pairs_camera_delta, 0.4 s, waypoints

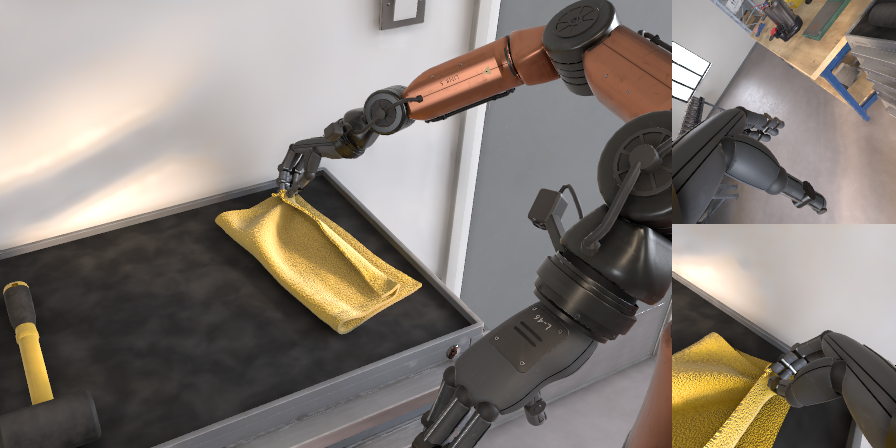R -76 -54 1253, -44 88 16, -65 -44 62, 3, tips 13 35 102, 18 51 105, 4 51 105, -10 48 102. L 101 150 542, -1 82 57, 88 -26 40, 81, tips 13 10 103, 18 -89 104, 3 -89 105, -11 -90 102. Camera 1661, 2 -82 -57

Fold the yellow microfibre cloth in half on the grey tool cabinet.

R: position x=+1 y=-20 z=-10 grip=+22 thumb thumb_x=+0 thumb_y=-14 thumb_z=+2 index index_x=+0 index_y=+8 index_z=+0 middle middle_x=+0 middle_y=+7 middle_z=+0 ring ring_x=+0 ring_y=+10 ring_z=+0 | L: position x=+0 y=+0 z=+0
